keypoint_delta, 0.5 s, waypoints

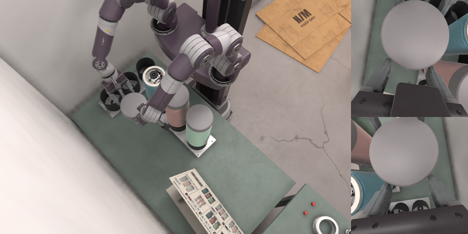R -275 1182 540, 28 91 -30, -72 0 -70, 73. L -185 1181 447, -29 91 29, 71 0 70, 73. Base. Camera 1574, -4 94 35, 100 4 0

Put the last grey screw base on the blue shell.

R501468498500497495507498501 L497467501493498499500498505 B500500500
